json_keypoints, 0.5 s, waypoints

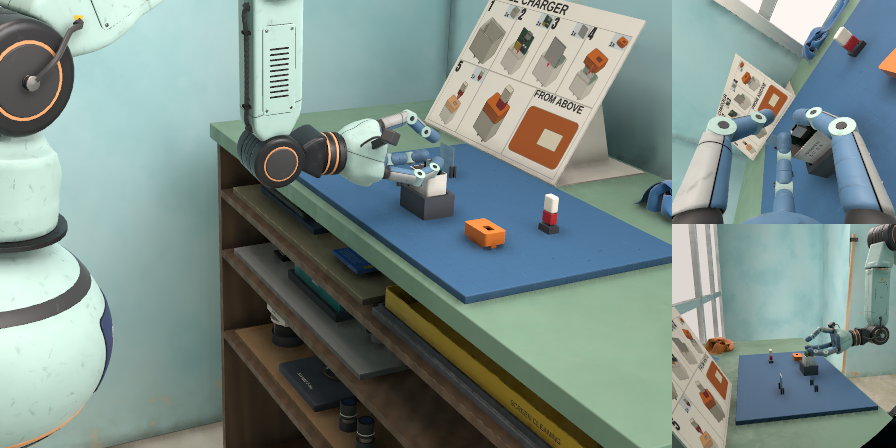R 573 211 107, 99 9 -10, -10 0 -99, 26, tips 0 -21 147, 18 10 147, -18 11 147. Base. Camera -88 -1069 545, 35 86 -36, 93 -37 2
{"arm": {"points": [454.3, 200.1, 119.4, 575.5, 211.0, 129.9, 570.8, 210.8, 84.0], "thumb": [0.0, -21.1, 146.6], "index": [18.1, 10.4, 146.7], "middle": [-18.2, 10.9, 146.8]}, "base": [0.0, 0.0, 0.000]}

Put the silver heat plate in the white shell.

{"arm": {"points": [457.0, 205.4, 158.6, 578.4, 215.9, 148.6, 566.1, 215.1, 104.3], "thumb": [0.0, -21.2, 146.6], "index": [17.4, 10.0, 146.6], "middle": [-18.4, 10.9, 146.8]}}
